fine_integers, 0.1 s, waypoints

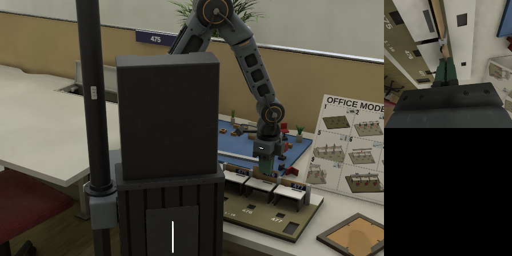R 47 -320 102, 0 0 -100, 76 -65 0, 2. Base. Camera -1267 136 812, 91 -16 -39, -17 -99 0
4709,-32007,10153,-28485,-13161,-26,195,0,0,0

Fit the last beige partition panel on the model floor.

4723,-31988,9310,-28500,-13156,-29,0,8,-6,1
